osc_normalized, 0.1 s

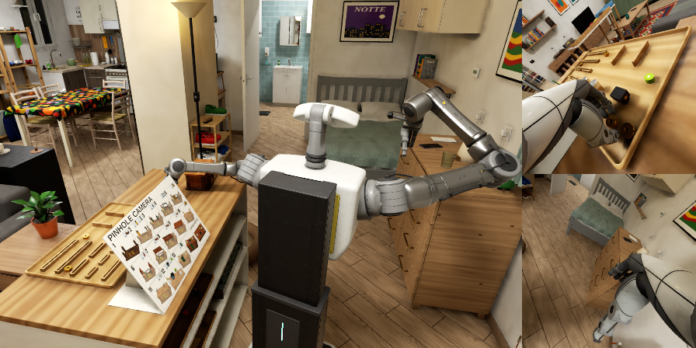R 546 -238 327, 0 0 -100, 100 0 0, 104, tips 9 -10 133, 25 112 135, 7 113 135, -11 113 131. L 49 697 23, 0 0 -100, 97 -26 0, 32, tips 15 -26 134, 26 -74 135, 7 -75 135, -11 -44 72. Base. Camera -877 -262 808, 81 40 -42, 44 -90 0

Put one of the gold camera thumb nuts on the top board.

[0.000, 0.000, 0.000, 0.000, 0.000, 0.000, -1.00, 0.000, 0.000, 0.000, 0.000, 0.000, 0.000, 0.000, 0.000, 0.000, 0.000, 0.000, 0.000, 0.000, 0.000, 0.000, 0.000, 0.000, 0.000, 0.53, 0.005, -0.020, 0.000, 0.000, 0.013, -0.002, 0.000, 0.011, -0.001, 0.000, 0.000, 0.000, 0.000, 0.000, 0.000]
